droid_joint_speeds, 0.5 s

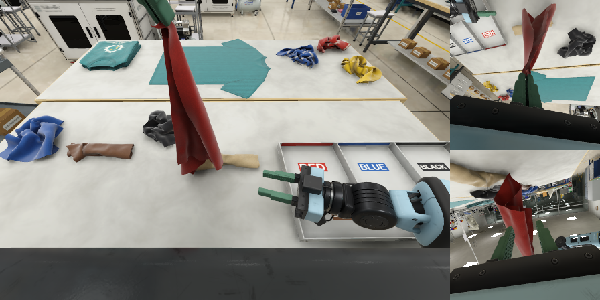R joints 87 70 -104 135 65 9 -7, 359 -99 978, 33 93 -18, -94 34 0, 40. L joints 132 31 -63 103 102 -99 49, 443 84 1292, 34 -30 -89, 51 86 -10, 2. Torso joints 454. Base. Head 0 52. Camera 160 0 1362, 62 0 -79, 0 -100 0

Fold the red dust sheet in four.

[0.01, 0.00, 0.01, 0.01, 0.01, -0.01, 0.00, 0.64, 0.32, -0.15, -0.40, -0.27, 0.21, -0.12, 0.34, 1.00, -0.002, 0.000, 0.000, 0.000, 0.00, 0.00]
